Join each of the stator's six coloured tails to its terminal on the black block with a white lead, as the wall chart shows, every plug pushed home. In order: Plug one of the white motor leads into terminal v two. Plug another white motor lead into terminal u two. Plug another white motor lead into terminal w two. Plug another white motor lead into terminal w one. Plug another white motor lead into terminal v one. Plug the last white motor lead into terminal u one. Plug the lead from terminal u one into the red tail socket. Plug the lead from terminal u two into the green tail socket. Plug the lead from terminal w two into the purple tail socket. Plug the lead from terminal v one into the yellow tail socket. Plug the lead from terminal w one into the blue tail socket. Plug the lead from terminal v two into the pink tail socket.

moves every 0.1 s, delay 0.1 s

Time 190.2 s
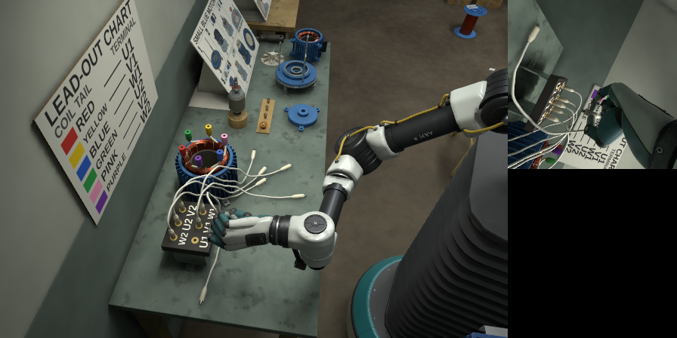C550 R473679368437521574423495436000t518534606i522555608m507545562r489543556l478542551e561678415

R474507500t502514493i500486491
R476507500t502514492
R480505500
R485504500
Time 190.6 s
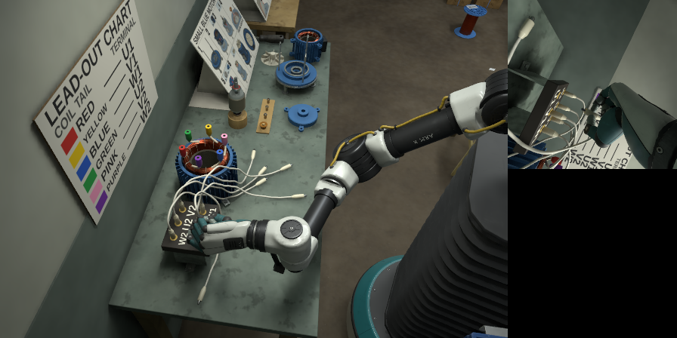C550 R462683367437521575423495436000t519535606i519555608m507545562r489543556l478542551e559678410

R490502500t501509495i502490493
R495501500t500505498i501493496
R498499500
Ri499493495
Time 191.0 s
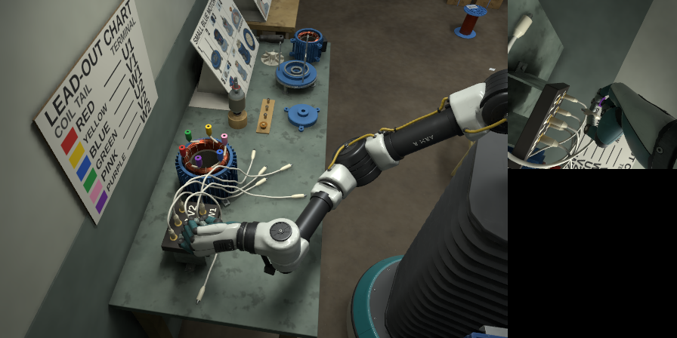C550 R458684367436521574423495436001t519534606i519555609m507545562r489543556l478542551e559678407

Rt500506497
hold
hold
R502500500501500500500
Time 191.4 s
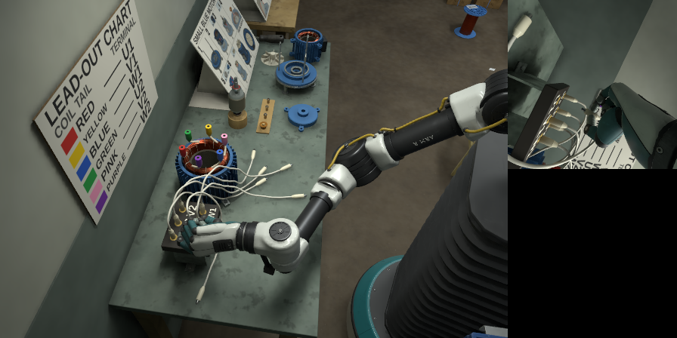C550 R458684367436521574423495436001t519534606i519555608m507545562r489543556l478542551e559678407

R502502501
R502505501501500500500
R502508500502500500500
R502510500503500500500
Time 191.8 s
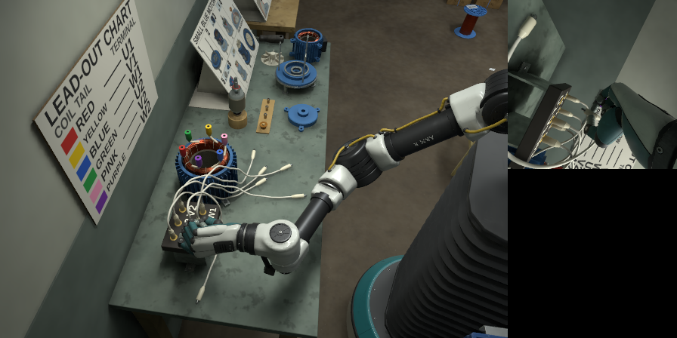C550 R458686368436520575423496436001t519534606i519555608m507545562r489543556l478542551e559679407

R501511500
R501511501502500500500
R502511501
R502509500
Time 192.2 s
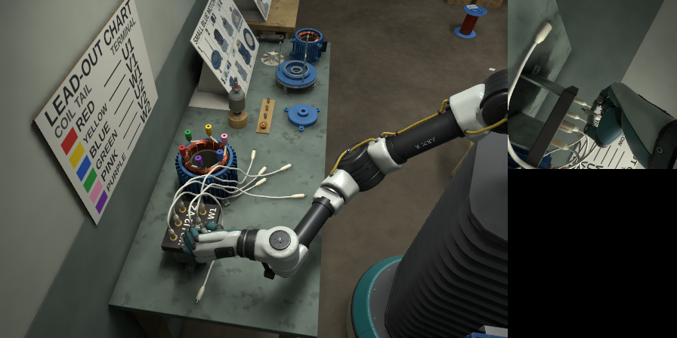C550 R458691368437518575423498436001t519534606i519555608m507545562r489543556l478542551e561681405

R502508500
R501505500
R501503501
hold
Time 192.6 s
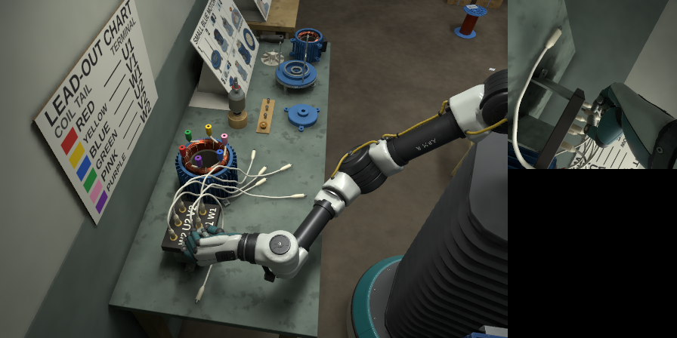C550 R458695368437518575423498436001t519534606i519555608m507545562r489543556l478542551e562682404

hold
hold
R501499500t500507497i502492495
R501500500t500508496i502491494
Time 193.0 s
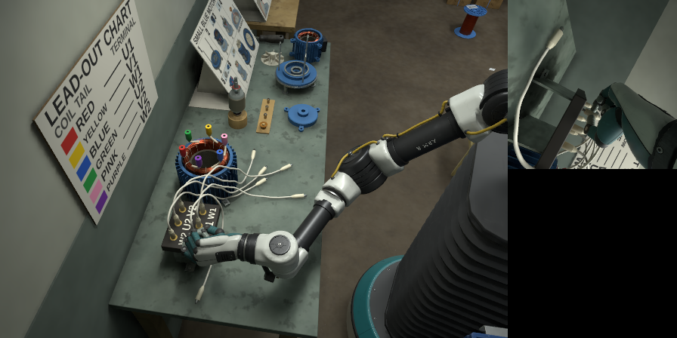C550 R458695368436518575423498436001t519534606i519555608m507545562r489543556l478542551e562682404

R501502500i502490494
R501502500
R502502500
R502503500501500500500t501510495i503488492
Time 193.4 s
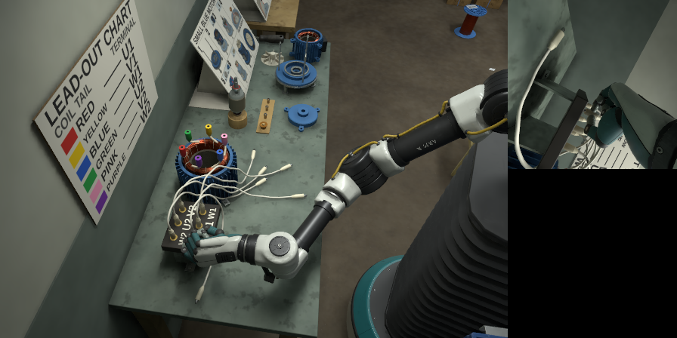C550 R458696368436518575423498436000t518534606i519555608m507545562r489543556l478542551e562682404

R501504501t501512494i503487491
R501505501t501514493i503485490
R501506501t503515492i504484488
R502506500t503517491i504482487
